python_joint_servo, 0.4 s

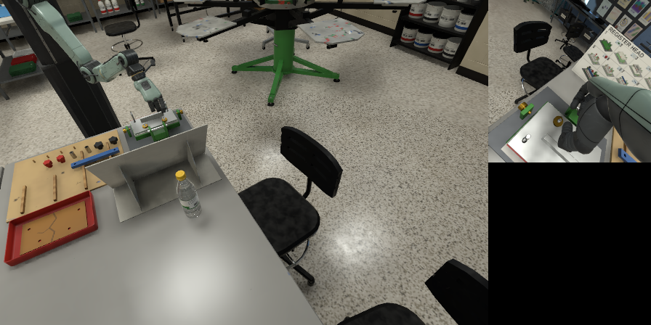R joints -21 24 93 -10 -87 23, 667 220 1026, -10 6 -99, 99 -4 -10, 19, tips 22 30 129, 23 83 131, 8 53 90, -13 48 80. Torso joints 784. Base. Camera 1830 -144 1747, -57 42 -71, 64 76 -7
arm.servo_j([-0.373, 0.424, 1.617, -0.166, -1.517, 0.397])
arm.gripper.move(0.019)
arm.move_thumb(0.022, 0.030, 0.129)
arm.move_index(0.023, 0.083, 0.131)
arm.move_middle(0.008, 0.053, 0.090)
arm.move_ring(-0.013, 0.048, 0.080)
torso.move(0.784)
base.move(0.000, 0.000, 0.000)

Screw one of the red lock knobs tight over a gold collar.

arm.servo_j([-0.426, 0.401, 1.694, -0.291, -1.521, 0.439])
arm.move_ring(-0.013, 0.048, 0.079)
